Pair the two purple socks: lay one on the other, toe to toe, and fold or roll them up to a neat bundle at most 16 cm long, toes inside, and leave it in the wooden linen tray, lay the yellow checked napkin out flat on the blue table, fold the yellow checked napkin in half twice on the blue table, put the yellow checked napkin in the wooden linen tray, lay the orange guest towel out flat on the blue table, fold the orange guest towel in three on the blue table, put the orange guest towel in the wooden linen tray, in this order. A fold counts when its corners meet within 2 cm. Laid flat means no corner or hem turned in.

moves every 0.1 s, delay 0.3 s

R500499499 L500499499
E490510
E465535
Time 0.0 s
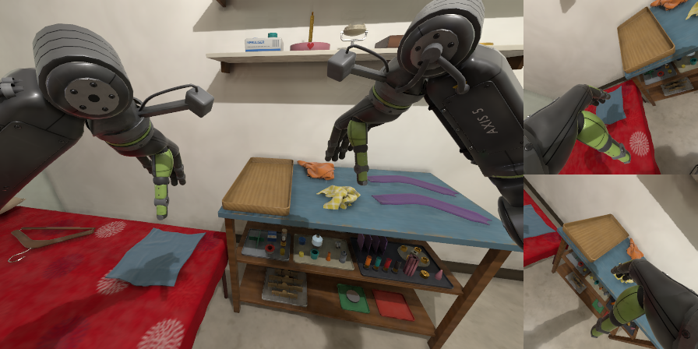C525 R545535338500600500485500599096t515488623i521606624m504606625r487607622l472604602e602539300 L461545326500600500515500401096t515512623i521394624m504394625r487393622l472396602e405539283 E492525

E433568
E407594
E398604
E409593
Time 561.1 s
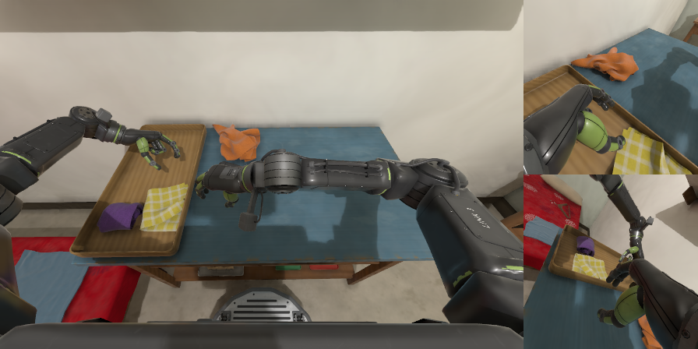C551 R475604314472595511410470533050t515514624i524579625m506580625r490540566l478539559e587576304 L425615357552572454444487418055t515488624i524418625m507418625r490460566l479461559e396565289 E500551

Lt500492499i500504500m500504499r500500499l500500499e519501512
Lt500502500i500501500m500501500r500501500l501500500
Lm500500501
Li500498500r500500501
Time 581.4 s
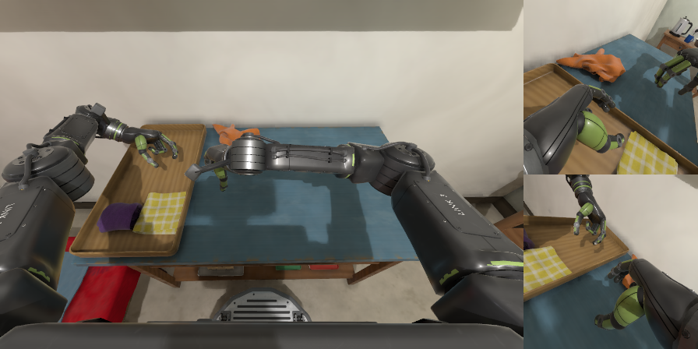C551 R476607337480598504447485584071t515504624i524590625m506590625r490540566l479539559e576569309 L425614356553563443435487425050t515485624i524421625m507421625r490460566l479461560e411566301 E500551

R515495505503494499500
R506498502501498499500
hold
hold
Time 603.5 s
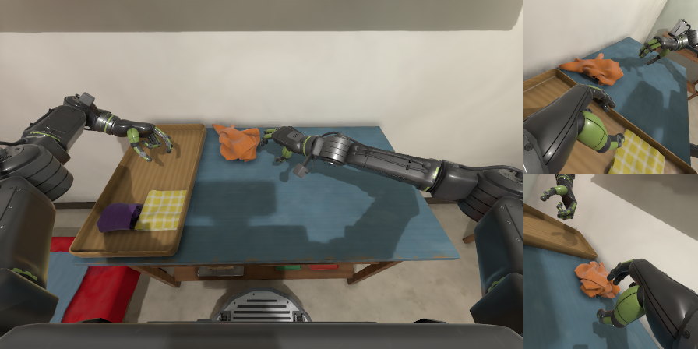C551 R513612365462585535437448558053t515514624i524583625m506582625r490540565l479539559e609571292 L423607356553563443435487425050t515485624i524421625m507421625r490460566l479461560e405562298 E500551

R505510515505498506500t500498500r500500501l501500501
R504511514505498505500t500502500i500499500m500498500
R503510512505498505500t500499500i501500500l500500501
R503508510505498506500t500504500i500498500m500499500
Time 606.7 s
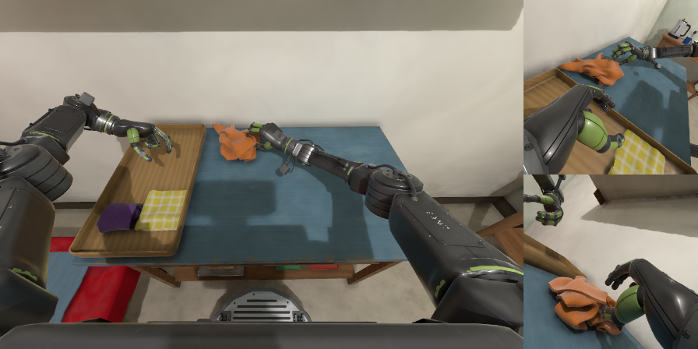C551 R495623391432558546452419532036t515521624i524572625m506573625r490540566l478539559e573584304 L423607356553563443435487425050t515485624i524421625m507421625r490460566l479461560e405562297 E500551

R501501497i500496500m500496500
R503502497t500503500i500496500m501496500
R504502497t500508500i500496500m501496500
R503502497i500496500m500496500
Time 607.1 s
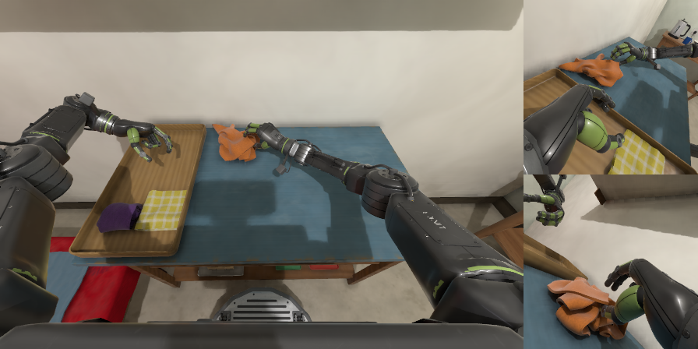C551 R493623391432558546452419532028t515525624i524568625m506569625r490540566l478539559e572584304 L423607356553563443435487425050t515485624i524421625m507421625r490460566l479461560e405562297 E500551

R503501497t500503500i500496500m500496500
R503501497t500502500i500496500m500496500
R503501497t500502500i500496500m500496500
Ri500496500m500496500
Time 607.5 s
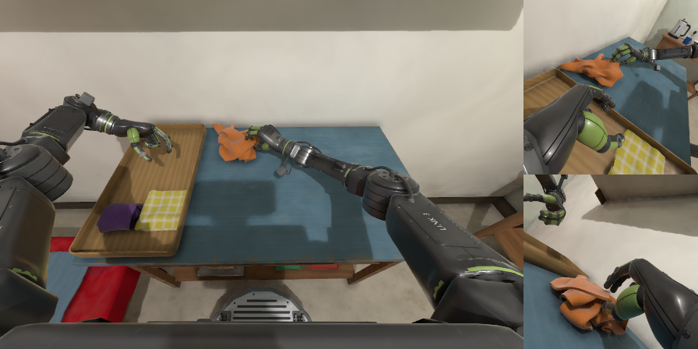C551 R494625390433558546452419532017t515532624i524563625m506564625r490540566l478539559e572585304 L423607356553563443435487425050t515485624i524421625m507421625r490460566l479461560e405562297 E500551

R502499498t500503500i500496500m500496500
Rt500503500i500495500m500496500
Rt500503500i500495500m500496500
Rt500503500i500495500m500496500
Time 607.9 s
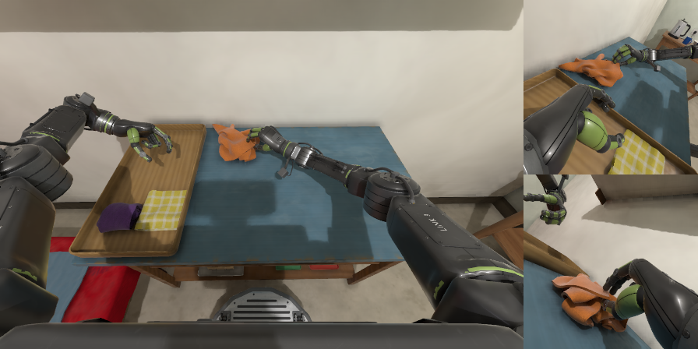C551 R495625390432558546452418532010t515534624i524558625m506559625r490540566l478539559e573586303 L423607356553563443435487425050t515485624i524421625m507421625r490460566l479461560e405562298 E500551

Rt500503500i500495500m500496500
Rt500504500i500495499m500496500
Ri500494499m500495500
Rt500505500m500495500
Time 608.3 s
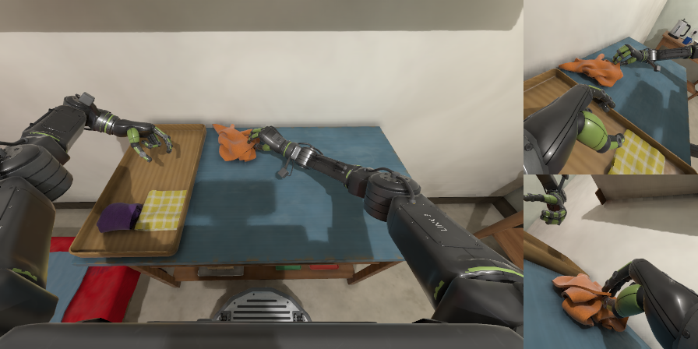C551 R495625390432558546452419532002t515537624i524553626m506554625r490540566l478539559e573586303 L423607356553563443435487425050t515485624i524421625m507421625r490460566l479461560e405562298 E500551

Rt500506500i499495499m500495500
Rt500504499i498497499m500498499
Rt501514496i497492497m499493497r500500499l501500499
Rt502521492i496488495m498489494r500500497l501500497
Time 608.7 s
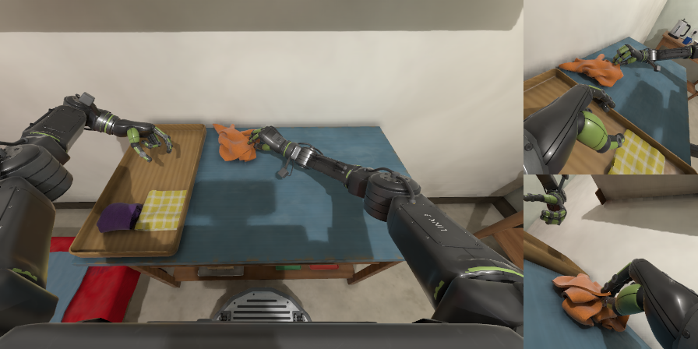C551 R495625390432558546452419532000t515537626i525551626m507550627r490540566l478539559e573586303 L423607356553563443435487425050t515485624i524421625m507421625r490460566l479461560e405562298 E500551

Rt502525490i496487494m498488493
Rm499490494r500500497l501500497
Rm500495497r500500497l501500498
Ri494488495l500500498
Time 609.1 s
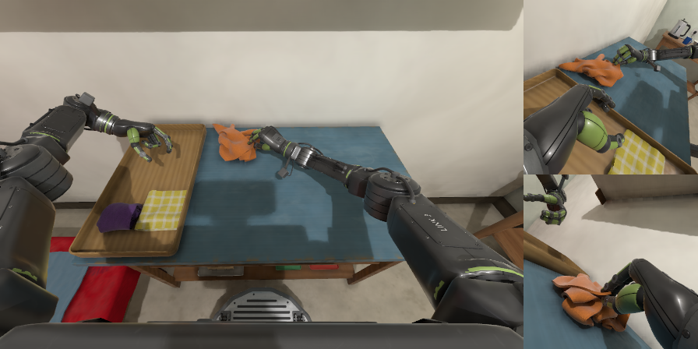C551 R495625390432558546452419532000t515541624i526550626m505543623r490540563l479539557e573586303 L423607356553563443435487425050t515485624i524421625m507421625r490460566l479461560e405562298 E500551

Rr500500497l500500498
Rl500500498
Rr500501497l500501498
Rl500501498 Le502505500
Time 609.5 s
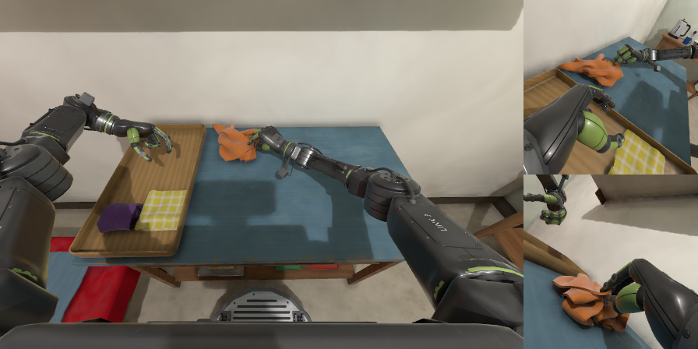C551 R495625390432558546452419532000t514542624i526550626m505543623r490540560l479539554e573586303 L423607356553563443435487425050t515485624i524421625m507421625r490460566l479461560e405562298 E500551

Rr500501498
Rr500501498l500501499 Le504506501
hold
Rr499501499l500501499 Le505506502
Rr499502499
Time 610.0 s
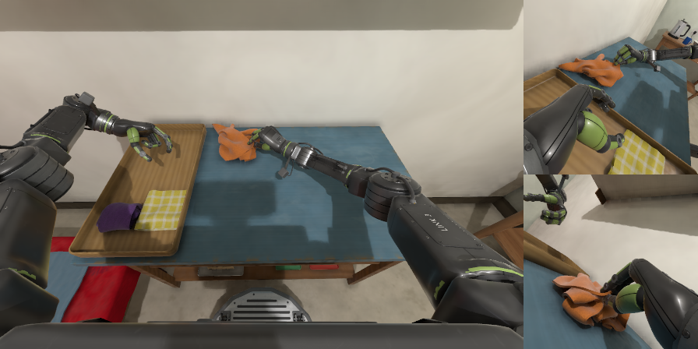C551 R495625390433558546452419532000t514542624i526550626m505543623r490541557l479540552e573585303 L423607356553563443435487425050t515485624i524421625m507421625r490460566l479461560e405564297 E500551

Le505505502
hold
Le505505502
R501498498
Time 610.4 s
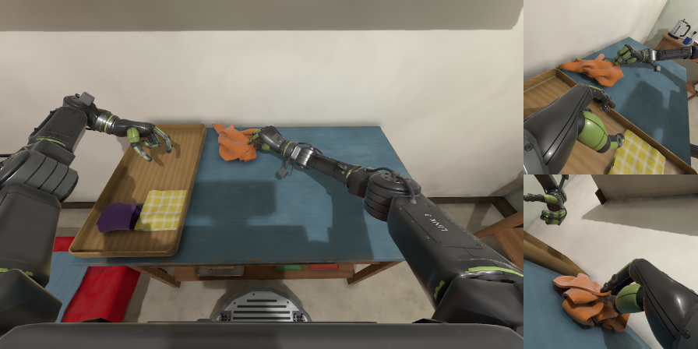C551 R495625390432558546452419532000t514542624i526550626m505543623r490543556l478541551e573585303 L423607356553563443435487425050t515485624i524421625m507421625r490460566l479461560e406566297 E500551

R503493497 L502498495503500501500e492514490
R505486496 L502496492507501503500
R505482496500501500500 L502494489509501504500
R505479495 L503494489510501504500
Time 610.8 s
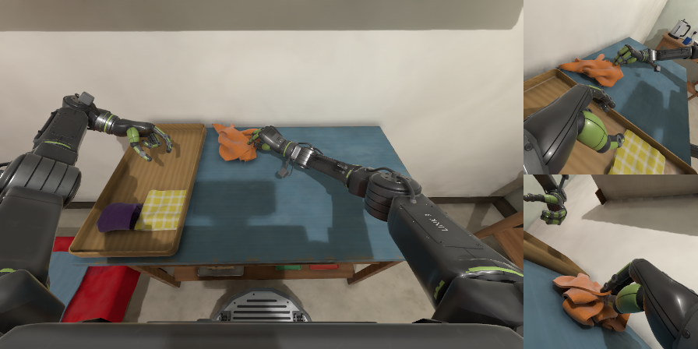C552 R495625389432558546452419532000t514542624i526550626m505543623r490543556l478541551e574585303 L423607356553563443435487425050t515485624i524421625m507421625r490460566l479461560e405570295 E500551

R507477495500501501500 L503494489510501503500
R508475494 L503494489509501503500
R507474493500501500500 L503495488509501504500
R507472493 L503494487509501504500
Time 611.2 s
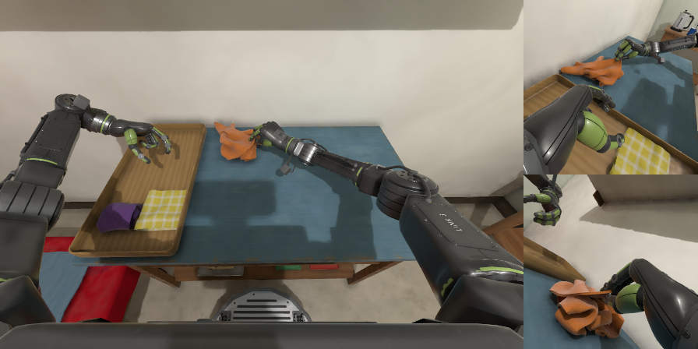C551 R497617388433558546452418533000t514542624i526550626m505543623r490543556l478541551e583582302 L423605353548573452435493425050t515485624i524421625m507421625r490460566l479461560e396576285 E500551

R508472493 L503494486509501503500
R508473492500501500500 L504494486509501503500
R508472490 L504494486509502503500
R509472488500502501500 L504494486509502504500
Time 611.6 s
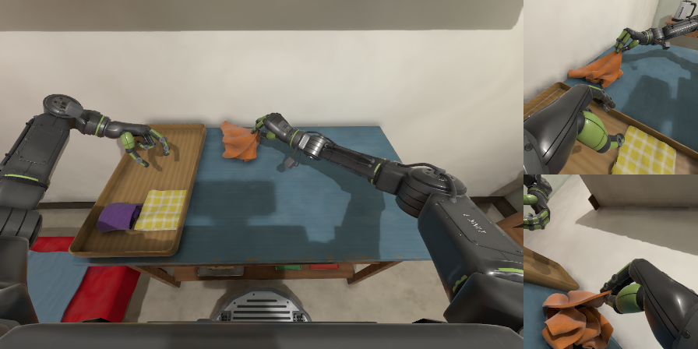C551 R500606386434558547453418534000t514542624i526550626m505543623r490543556l478541551e591578301 L424604348543582462434500425050t515485624i524421625m507421625r490460566l479461560e389578275 E500551

R510471486500502501500 L504494486509501504500
R510472482500502500500 L504494487509501503500
R511469480501502500500 L504494487509501500500
R511470478500502500500 L504495487510500497500
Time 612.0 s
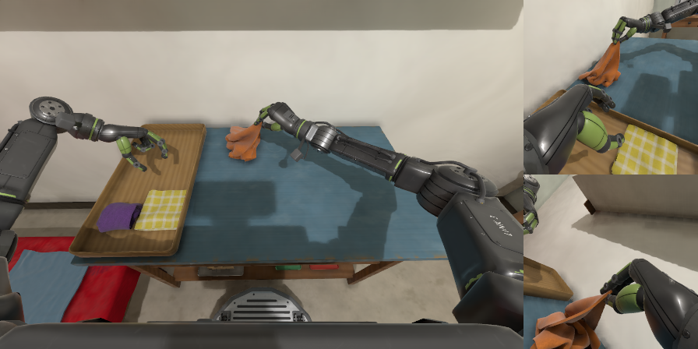C551 R503595382435558549454418535000t514542624i526550626m505543623r490543556l478541551e600576297 L425602343537589473432506427050t515485624i524421625m507421625r490460566l479461560e384578266 E500551

R511469476500502500500 L505495486511499495500
R511468475500502500500 L506494486510499495500
R511469475500502500500 L508494486510500495500
R510470476500502501500e511504486 L509494486510500495500
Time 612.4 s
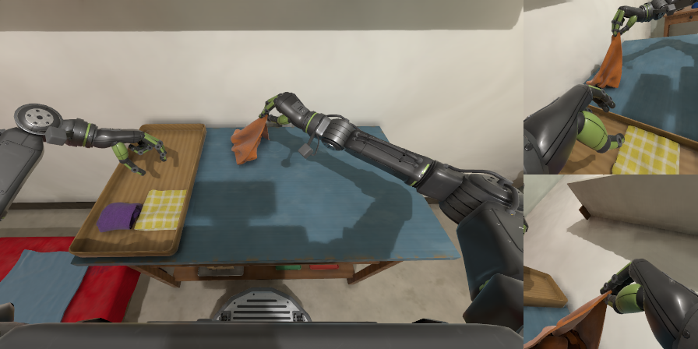C551 R508580372437558551455418536000t514542624i526550626m505543623r490543556l478541551e608576291 L427600338539591488432519429050t515485624i524421625m507421625r490460566l479461560e380578256 E500551

R510471476500502501500 L510494485510499495500
R509471476500502500500 L511494485510499495500
R508472476500502500500 L513495485510500495500
R508472477 L513495485510500495500
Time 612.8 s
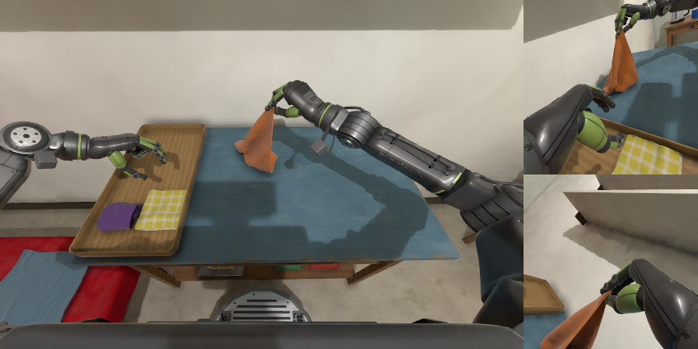C551 R513568362438558553457418538000t514542624i526550626m505543623r490543556l478541551e614577285 L430598333545589502435535433050t515485624i524421625m507421625r490460566l479461560e376576245 E500551

R508471477500501500500 L513495485510500495500
R507469476 L513495485510500495500
R507469475500501500500 L512495486510500495500
R507469475 L512495486511499495500
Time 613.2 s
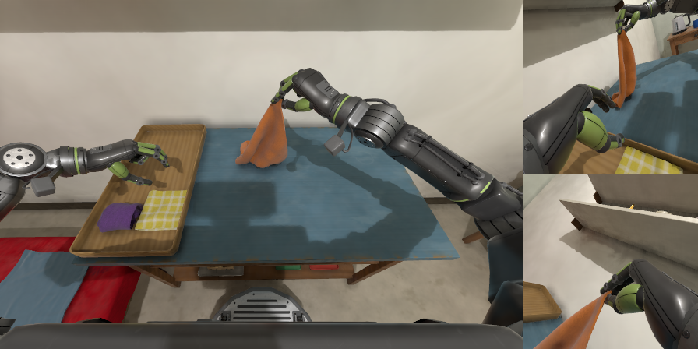C551 R516556353440558555458418539000t514542624i526550626m505543623r490543556l478541551e618574282 L436596327551584516438549439050t515485624i524421625m507421625r490460566l479461560e377579235 E500551

R507470475500501500500 L512495487511499495500
R507471475 L512495488510500496500
R506473476 L511495489510500496500
R506474478500501500500 L511496489510500495500
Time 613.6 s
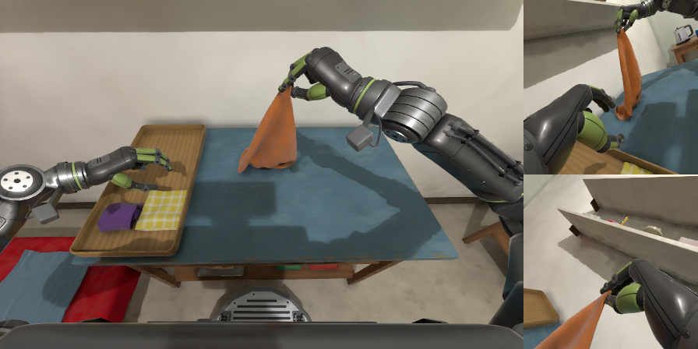C551 R518545344440558556458418540000t514542624i526550626m505543623r490543556l478541551e622568280 L440594323556578528442561446050t515485624i524421625m507421625r490460566l479461560e382589227 E500551

R505476480e506482497 L510497490510500495500
R505478482500501500500 L509497491510499495500
R504482484 L507498492510499495500
R504485487500501500500 L506498493510500495500
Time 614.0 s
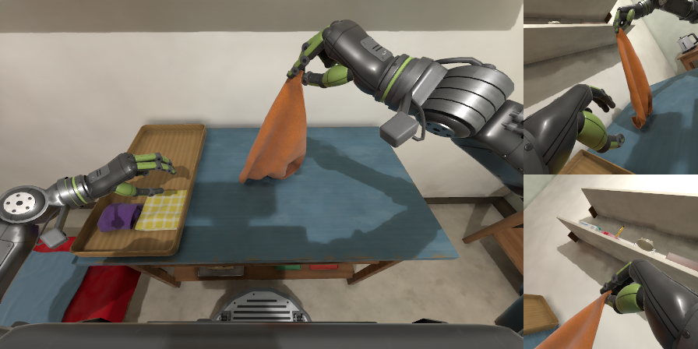C551 R521533334441558557459418540000t514542624i526550626m505543623r490543556l478541551e625561279 L445592319561569539447572456050t515485624i524421625m507421625r490460566l479461560e389598220 E500551

R502491492 L504499496506500497500
R501496497 L502499499502500499500
L500500500
hold
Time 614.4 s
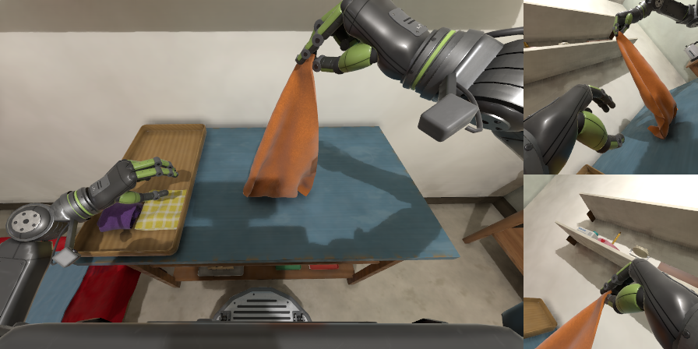C551 R522526328442558558459418541000t514542624i526550626m505543623r490543556l478541551e626556278 L448591316565558549453582467050t515485624i524421625m507421625r490460566l479461560e398606216 E500551

hold
hold
R500500501
hold
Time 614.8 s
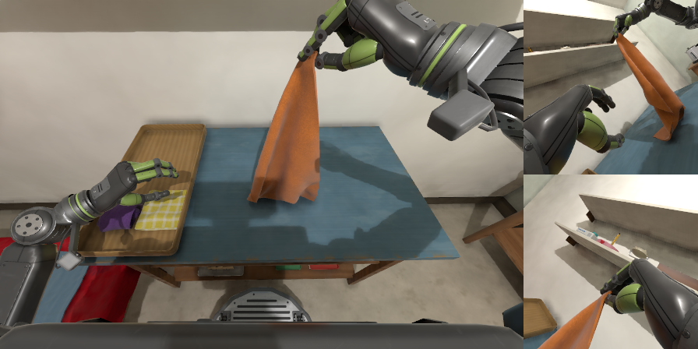C551 R523526328442558557459418541000t514542624i526550626m505543623r490543556l478541551e626556278 L448591316565557550453582468050t515485624i524421625m507421625r490460566l479461560e398606216 E500551

hold
hold
hold
hold
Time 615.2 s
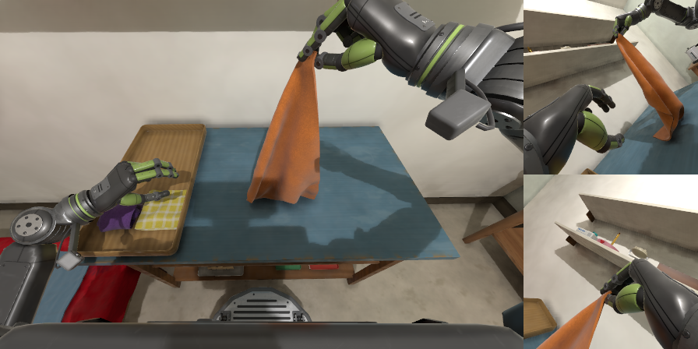C551 R522526328442558557459418541000t514542624i526550626m505543623r490543556l478541551e626556278 L448591316565557550453582467050t515485624i524421625m507421625r490460566l479461560e398606216 E500551

hold
hold
hold
hold
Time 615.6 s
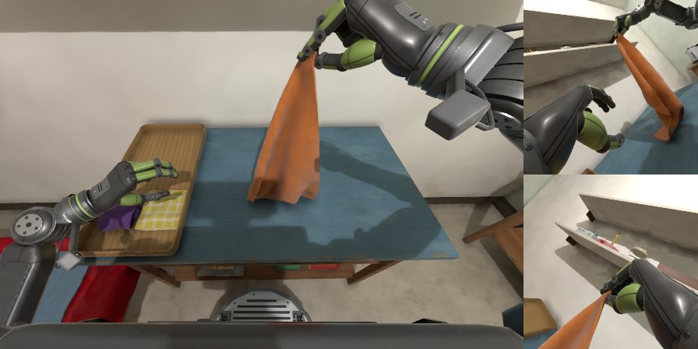C551 R522526328442558557459418541000t514542624i526550626m505543623r490543556l478541551e626556278 L448591316565557550453582467050t515485624i524421625m507421625r490460566l479461560e398606216 E500551

hold
hold
hold
hold
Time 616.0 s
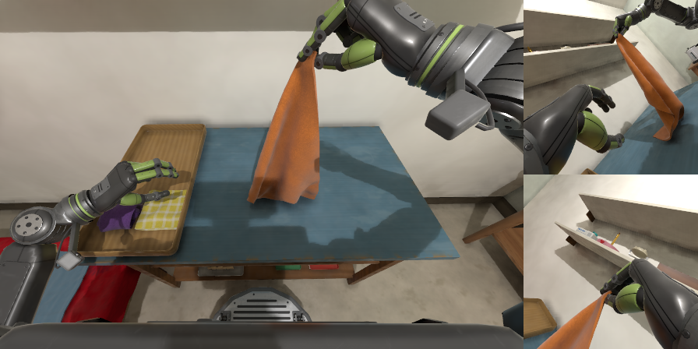C551 R522526328442558557459418541000t514542624i526550626m505543623r490543556l478541551e626556278 L448591316565557550453582467050t515485624i524421625m507421625r490460566l479461560e398606216 E500551

hold
hold
hold
hold
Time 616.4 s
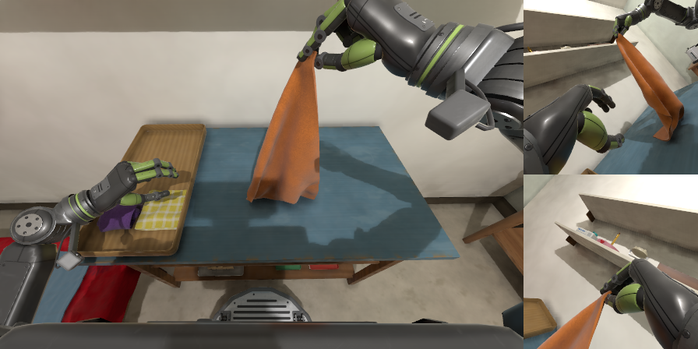C551 R522526328442558557459418541000t514542624i526550626m505543623r490543556l478541551e626556278 L448591316565557550453582467050t515485624i524421625m507421625r490460566l479461560e398606216 E500551

hold
hold
hold
hold
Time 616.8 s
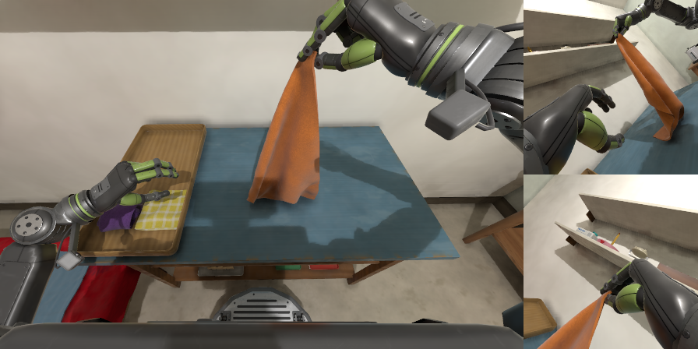C551 R522526328442558557459418541000t514542624i526550626m505543623r490543556l478541551e626556278 L448591316565557550453582467050t515485624i524421625m507421625r490460566l479461560e398606216 E500551

R499494500501505501500
R499489499502509501500
R499484499503510501500
R499481500503510501500 L500499500
R499480500503510501500
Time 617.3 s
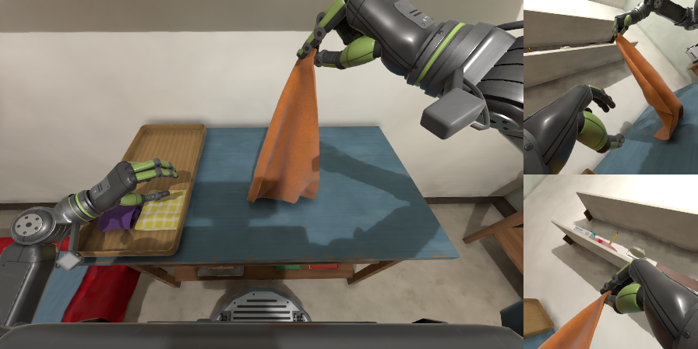C551 R522524328445557562462418542000t514542624i526550626m505543623r490543556l478541551e624556281 L448591316565557550453582467050t515485624i524421625m507421625r490460566l479461560e398606216 E500551

R499479500502511501500
R499477500502511501500
R499475500503510501500
R500475500503510501500
